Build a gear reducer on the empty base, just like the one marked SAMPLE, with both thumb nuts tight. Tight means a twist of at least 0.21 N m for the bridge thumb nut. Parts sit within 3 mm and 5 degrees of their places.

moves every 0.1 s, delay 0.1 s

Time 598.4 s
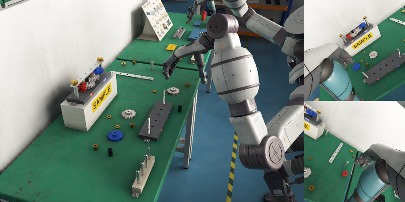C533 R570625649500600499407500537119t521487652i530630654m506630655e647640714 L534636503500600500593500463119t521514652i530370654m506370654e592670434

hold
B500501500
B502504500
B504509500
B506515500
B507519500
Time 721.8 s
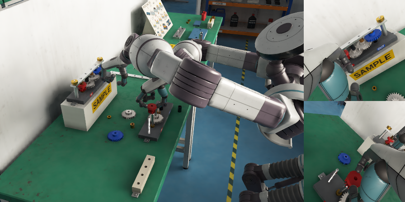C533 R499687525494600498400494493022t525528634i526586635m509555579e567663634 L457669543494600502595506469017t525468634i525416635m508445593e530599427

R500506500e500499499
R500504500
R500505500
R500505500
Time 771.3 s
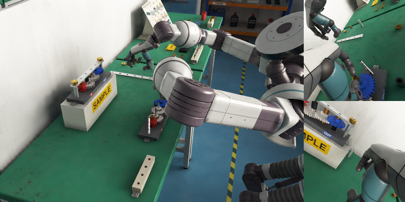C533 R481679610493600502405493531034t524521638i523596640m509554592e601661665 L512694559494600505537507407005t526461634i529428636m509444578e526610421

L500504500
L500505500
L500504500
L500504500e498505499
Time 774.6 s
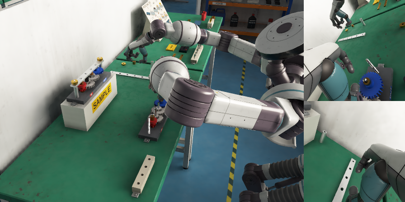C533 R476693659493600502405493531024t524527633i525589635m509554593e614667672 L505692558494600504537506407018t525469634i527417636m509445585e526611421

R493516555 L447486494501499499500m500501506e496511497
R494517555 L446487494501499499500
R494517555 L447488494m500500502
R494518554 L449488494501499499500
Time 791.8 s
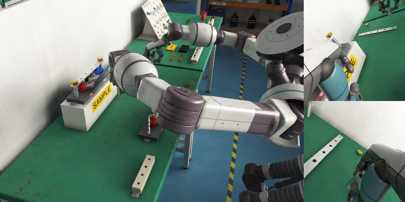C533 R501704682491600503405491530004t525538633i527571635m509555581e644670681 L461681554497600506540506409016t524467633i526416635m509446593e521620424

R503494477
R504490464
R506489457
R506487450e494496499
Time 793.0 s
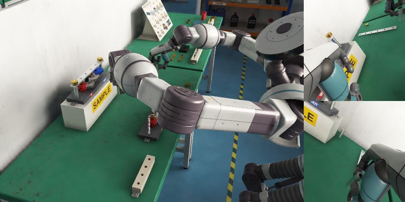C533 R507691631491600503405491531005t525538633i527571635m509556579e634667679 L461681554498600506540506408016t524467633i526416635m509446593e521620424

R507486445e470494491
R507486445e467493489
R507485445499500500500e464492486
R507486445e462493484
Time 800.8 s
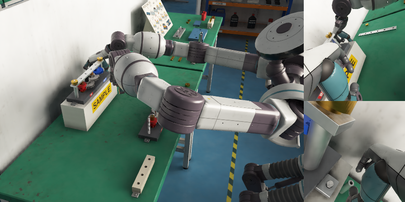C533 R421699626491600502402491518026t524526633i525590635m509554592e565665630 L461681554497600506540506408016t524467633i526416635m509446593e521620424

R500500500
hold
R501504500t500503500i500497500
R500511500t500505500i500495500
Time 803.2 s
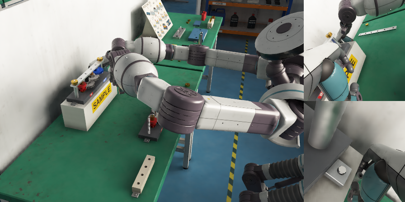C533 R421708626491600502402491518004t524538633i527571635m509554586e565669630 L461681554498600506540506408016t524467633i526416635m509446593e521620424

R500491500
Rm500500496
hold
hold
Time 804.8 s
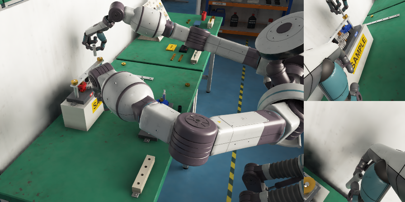C533 R422654623491600502402491515005t524538633i527571635m509556579e561639622 L446681516497600506540507409016t524467633i526416635m509446593e529630402

R528483459500496500500 L496500488
R531493455500496500500 L497500493
R532502452499495499500
R531507451499495499500
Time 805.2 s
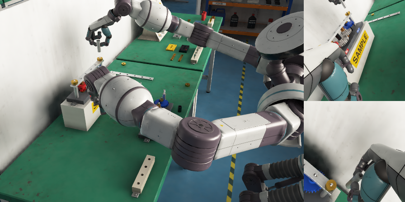C533 R432647609490599502401490511005t524538633i527571635m509556579e566640630 L445681512497600506540506408016t524467633i526416635m509446593e529631400

R531510451499495499500e508510514
R532511451499495499500e509509513
R532511452499495499500e507508510
R531512452499495499500e505509507
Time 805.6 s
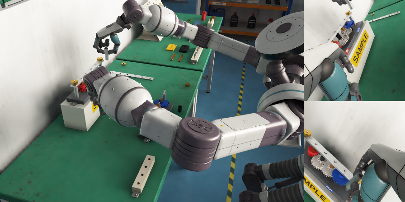C533 R444650589489599501401489505005t524538633i527571635m509556579e570644636 L444681512498600506540506408016t524467633i526416635m509446593e529631400

R531513453499495499500
R531513452499494499500
R531512452499494499500
R531512451499495499500e497505497
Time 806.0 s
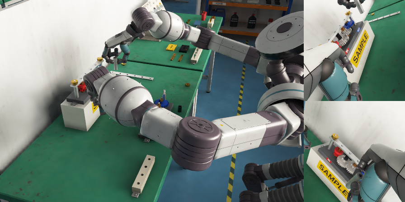C533 R457655570489599500401489498005t524538633i527571635m509556579e571648638 L445681512498600506540506409016t524467633i526416635m509446593e529631400

R531512451499495499500e496505496
R531512451499495499500e494504493
R531512452500495499500e494505493
R530511453500495499500e493503491
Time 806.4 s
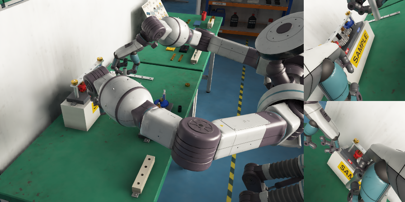C533 R469659551489599499401489491005t524538633i527571635m509556579e570650637 L445681512498600506540506408016t524467633i526416635m509446593e529631400

R531514453500495499500e492505490
R530515453499495499500e490506487
R529519454499496500500e489508485
R528521457500497500500e489509485
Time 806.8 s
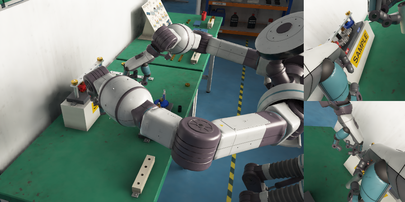C533 R481664532489599498402489484005t524538633i527571635m509556579e567651633 L445681512497600506540506408016t524467633i526416635m509446593e529631400

R524524463500497499500t500505499i501494497e490511486
R519525471500497499500e492512488
R512523481e496513495
R507519489499499500500e498510497
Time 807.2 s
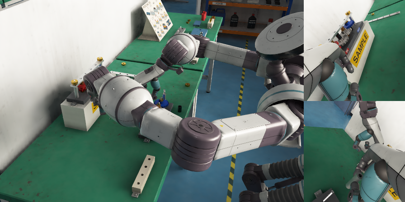C533 R491674516490599498403489480005t524538633i527571635m509556579e563656627 L445681512497600506540506409016t524467633i526416635m509446593e529631400

R503514495
R501509498
R501504499
hold
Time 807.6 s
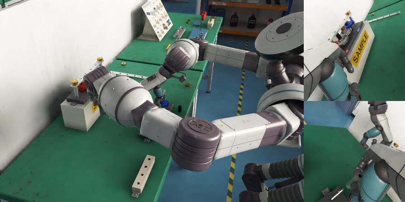C533 R493680513489599497403489480005t524538633i527571635m509556579e562659626 L444681512497600506540506408016t524467633i526416635m509446593e529631400

R500500500
hold
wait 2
R503502498500500498500
R506505496500500496500
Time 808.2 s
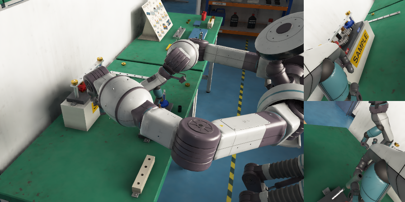C533 R493680513490599497403489480005t524538633i527571635m509556579e562659626 L445681512497600506540506409016t524467633i526416635m509446593e529631400

R505505496
R503504498
R501503500
R500504500
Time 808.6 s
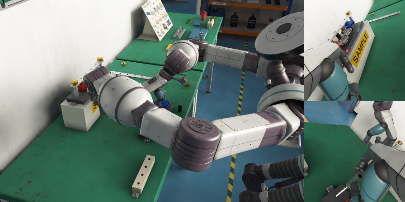C533 R495682512493600497402493479005t524538633i527571635m509556579e561660625 L444681512497600506540506409016t524467633i526416635m509446593e529631400

R500504500
R500505500
R500505500
R500505500
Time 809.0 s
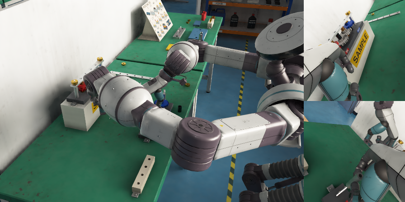C533 R495683512493600497402492480005t524538633i527571635m509556579e562661625 L445681512497600506540506409016t524467633i526416635m509446593e529631400

hold
hold
R500500500
hold
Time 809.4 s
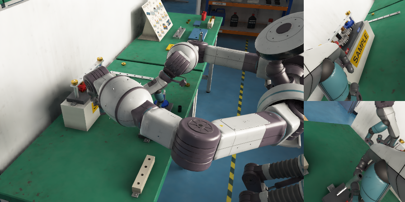C533 R495685512493600497402492479005t524538633i527571635m509556579e562662626 L445681512497600506540506409016t524467633i526416635m509446593e529631400

hold
R500508500
R500516500
R500526500e502513502
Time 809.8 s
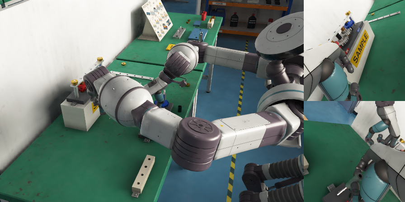C533 R495687512493600497402493479005t524538633i527571635m509556579e562662626 L445681512497600506540506409016t524467633i526416635m509446593e529631400

R499529500e503514503
R500531500e503517503
R500529500e503517502
R500524500
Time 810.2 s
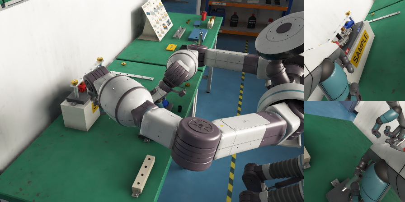C533 R495700512493600497402493480005t524538633i527571635m509556579e563670627 L445681512497600506540506409016t524467633i526416635m509446593e529631400

R500516500
R501510500
R500506500
R499504500
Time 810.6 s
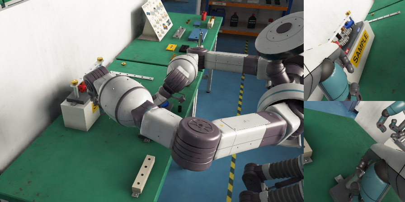C533 R495704512493600497402493479005t524538633i527571635m509556579e563673627 L445681512497600506540506409016t524467633i526416635m509446593e529631400

R500503500
hold
hold
hold
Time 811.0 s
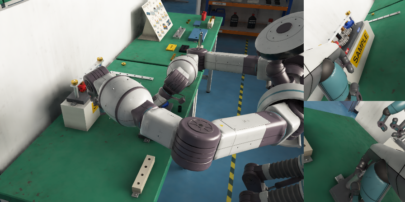C533 R495705512493600497402492479005t524538633i527571635m509556579e564674627 L445681512497600506540506409016t524467633i526416635m509446593e529631400

R500501500t501503499i501497499
Rt500501500i500499500
Rt500499500i500501500
R500499500t500499500
R499494500t500499500i500501500
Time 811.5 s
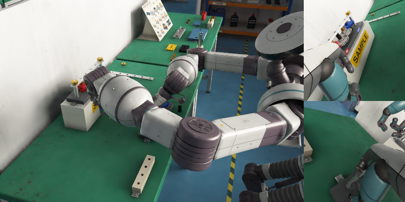C533 R495705512493600497402492480007t524537633i527572636m509556579e564674627 L445681512497600506540506409016t524467633i526416635m509446593e529631400

R500486500t500498500i500501500
R501473502500499500500t500494500i499505499m500500501e499483502
R505464506500497500500t500492500i498511499m500499506e501478505
R515465519500492500500t500491501i498513500m500500507e513481522
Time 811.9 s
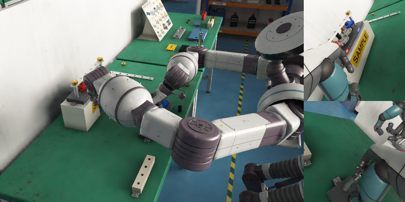C533 R495698512493600497403492479012t524533633i527575635m509556580e563671627 L444681512498600506540506409016t524467633i526416635m509446593e529631400

R526473533500487500500t500492501i498513500m500500507
R533485543500483500500t500494502i499509500m500500507
R535495546500481500500t500497500m500499506
R535503545500480500500t501500499m500499505e548511549
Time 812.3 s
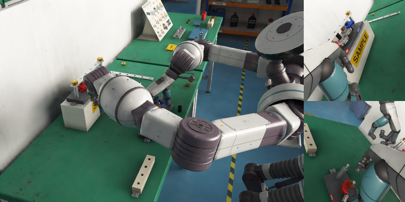C533 R507688528492600496410491458029t524523635i525591635m509555590e577667645 L445681512497600506540506408016t524467633i526416635m509446593e529631400

R534507543500480499500t501502498i500501500e550511546
R533509542500479499500t500502499e551511542
R533512542500479499500e552513538
R533515543500480500500e553514533
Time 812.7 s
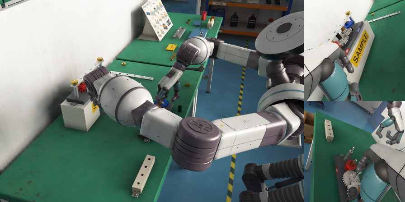C533 R519691542493600495423491437028t524525633i525591635m509554593e591670658 L445681512497600506540506409016t524467633i526416635m509446593e529631400

R532519542500481499500e553515530
R528523537500484499500e548515524
R522526529500487499500e539514517
R515525518500492499500e527512510
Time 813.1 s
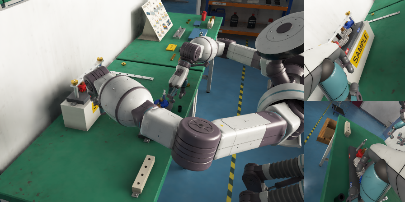C533 R531698558493600493440491420027t524525633i525592635m509554593e612676670 L445681512497600506540506409016t524467633i526416635m509446593e529631400

R508522511500495499500e516509505
R504516505
R501511502500499499500
R500505500
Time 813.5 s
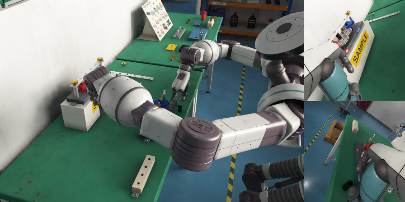C533 R534706562494600493446491417027t524525633i525592635m509554593e621680673 L444681512497600506540506409016t524467633i526416635m509446593e529631400

R500502500
hold
hold
R500506500t500504500i500497500
R500512500t500505500i500495500
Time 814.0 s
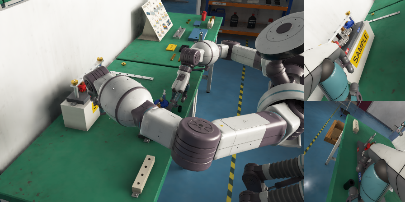C533 R534707562495600493446491417027t524525633i525591635m509554593e621681673 L445681512497600506540506409016t524467633i526416635m509446593e529631400

R500517500t500505500
R500517500t500503500i500495500
R500514500t500502500i500495500
R500511500t500502500
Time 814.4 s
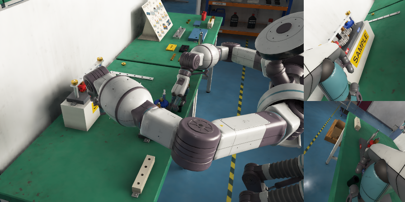C533 R534714562495600493446491417019t524530633i525585635m509554593e622684673 L445681512497600506540506409016t524467633i526416635m509446593e529631400

R500507500t500502500i501495500
R500504500t500503500i501495500
Rt500503500i501495500
R500501500t500503500i500495501
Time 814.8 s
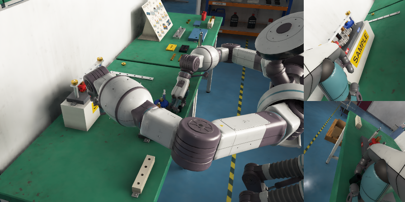C533 R534716562495600493446491417013t524533634i526579635m509554593e623685673 L445681512497600506540506409016t524467633i526416635m509446593e529631400

Rt500503500i500495501
Rt500503500i500495500
Rt500504500i501494500
Rt500499499i500499499
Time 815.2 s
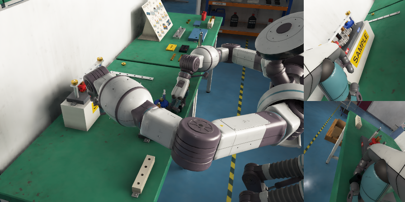C533 R534716562495600493446491417007t524537634i527574636m509554593e623685673 L445681512497600506540506409016t524467633i526416635m509446593e529631400

Rt500501498i500498498m500500499
R500499500t501503498i501496497m500500496
R500496500t501506498i501495498
R500493500m500500496
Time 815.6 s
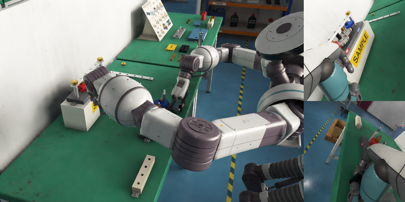C533 R534716562495600493446491417006t524537633i527572635m509554590e623685673 L445681512497600506540506409016t524467633i526416635m509446593e529631400

R500489500t500506498i501494498m500500496
R500486500m500500496
R500486500m500500496
R500489500t501506498m500500496
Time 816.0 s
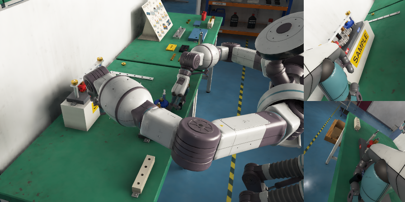C533 R534712562495600493446491417005t524537633i527572635m509554585e622684673 L445681512497600506540506409016t524467633i526416635m509446593e529631400

R500494500
Rm500500496
hold
hold
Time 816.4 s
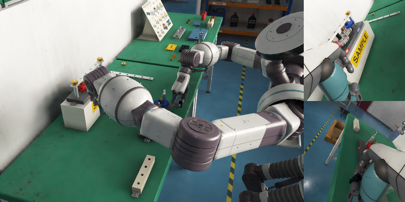C533 R534709562495600493446491417005t524537633i527572635m509554581e621683673 L445681512497600506540506409016t524467633i526416635m509446593e529631400

R497490498500503500500m500502498e496493500
R493481495500506500500e489486498
R489477491500511500500
R486480488500515500500
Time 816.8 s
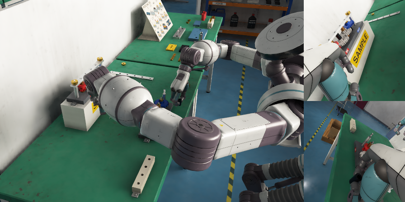C533 R533705561494600493441491420006t524537633i527572635m509556578e619680673 L445681512497600506540506408016t524467633i526416635m509446593e529631400

R483482487500517500500
R482484486500518501500
R483487487500519501500
R484488487500519501500
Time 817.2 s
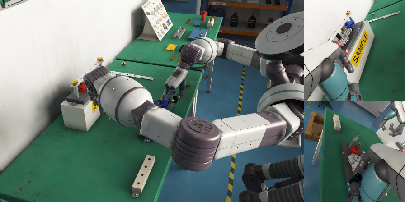C533 R525697555493600494421491439006t524537633i527572635m509556578e608675668 L444681512497600506540506408016t524467633i526416635m509446593e529631400

R484489487500519501500
R483490487500519501500
R484491487500519500500e472490483
R484492487500519500500e471489481
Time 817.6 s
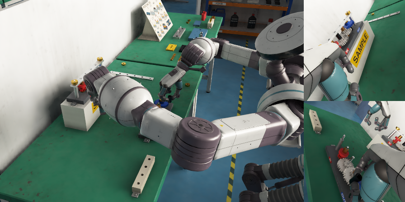C533 R519694551492600496410491458006t524537633i527572635m509556578e600673664 L445681512497600506540506408016t524467633i526416635m509446593e529631400

R483491487500520501500e470489479
R483492486500520501500e469490477
R482491486500519501500
R482492485501518500500
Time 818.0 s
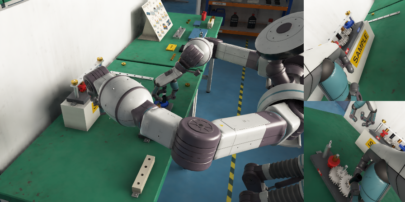C533 R512690546491600497402490485006t524537633i527572635m509556578e589669656 L445681512497600506540506408016t524467633i526416635m509446593e529631400

R482493486501517500500
R483495487501515500500
R486498490501511501500
R490500491501508501500
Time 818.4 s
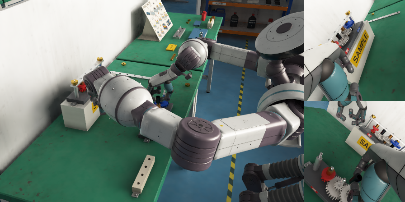C533 R505688540491600499401491507006t524537633i527572635m509556578e577666646 L444681512497600506540506409016t524467633i526416635m509446593e529631400

R493502494500505500500
R496502496500503500500
R498502499
hold
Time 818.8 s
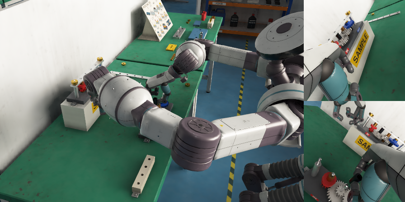C533 R503688538491600500401491513006t524537633i527572635m509556578e573665641 L444681512497600506540506409016t524467633i526416635m509446593e529631400

hold
hold
R501504497
R501507495e498501497
R501509495499500500500e499502498
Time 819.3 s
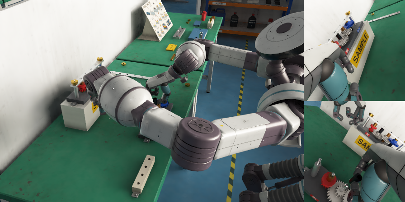C533 R503689538490600500401490513006t524537633i527572635m509556578e573666640 L445681512497600506540506409016t524467633i526416635m509446593e529631400

R501506498
R501506500
R501505501
R500505500
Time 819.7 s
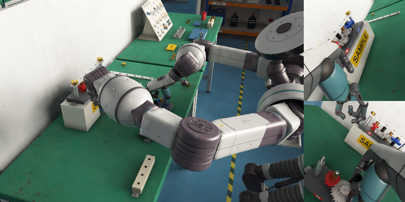C533 R503692537490600499401490513006t524537633i527572635m509556578e572667640 L445681512497600506540506409016t524467633i526416635m509446593e529631400

R500504500
R500504499
R500504500
hold
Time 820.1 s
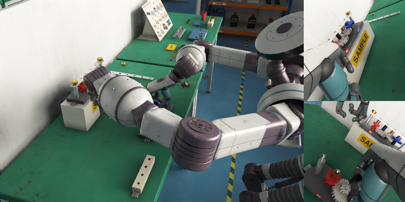C533 R503694537490600499401490513006t524537633i527572635m509556578e573668640 L445681512497600506540506409016t524467633i526416635m509446593e529631400

hold
hold
R500507500
R500515500
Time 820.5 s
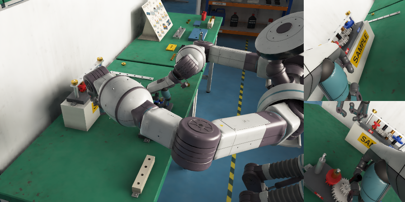C533 R503694537490600499401490513006t524537633i527572635m509556578e573668640 L445681512497600506540506409016t524467633i526416635m509446593e529631400

R501519500t502506498
R500517500
R500513500
R500508500
